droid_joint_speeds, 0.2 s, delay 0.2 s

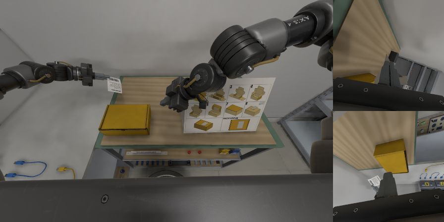R joints 114 22 -102 135 -45 -16 -64, 415 6 253, 25 58 -77, -97 15 -21, 0. L joints 89 56 -107 73 -15 45 -21, 666 334 191, 36 -83 -44, 17 -40 90, 0. Torso joints 720. Base. Head -1 54. Camera 123 0 606, 58 -1 -81, -2 -100 0

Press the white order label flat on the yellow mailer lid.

[0.00, 0.00, 0.00, -0.01, 0.00, 0.00, 0.00, 1.00, -0.01, -0.02, 0.00, -0.03, 0.01, 0.01, 0.00, 0.96, 0.000, 0.000, 0.000, 0.15, 0.00, 0.00]
